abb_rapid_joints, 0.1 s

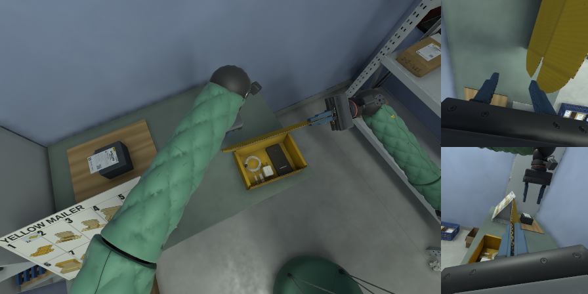R joints 25 19 -18 98 -74 66 -94, 788 -41 1078, 8 100 0, 86 -7 51, 2. L joints 91 43 -95 93 84 -79 -43, 885 225 1106, 15 -1 -99, -99 7 -15, 58. Torso joints 805. Base. Camera 598 350 1655, 37 -13 -92, -40 -91 -3
T_ROB_R: MoveAbsJ [25.4,19.1,-18.5,97.6,-74.4,66.0,-93.6], vmax, fine, tool0;
T_ROB_R: g_MoveTo 2.4;
T_ROB_L: MoveAbsJ [91.0,42.9,-95.0,92.9,83.6,-79.1,-43.3], vmax, fine, tool0;
T_ROB_L: g_MoveTo 57.6;
Set_torso [804.6];
Set_base [0.0,0.0,0.0];

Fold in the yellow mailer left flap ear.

T_ROB_R: MoveAbsJ [25.5,19.1,-18.5,97.5,-74.3,66.1,-93.5], vmax, fine, tool0;
T_ROB_R: g_MoveTo 0.0;
T_ROB_L: MoveAbsJ [90.6,45.4,-95.0,97.8,77.7,-74.9,-39.8], vmax, fine, tool0;
Set_base [0.1,0.0,0.0];
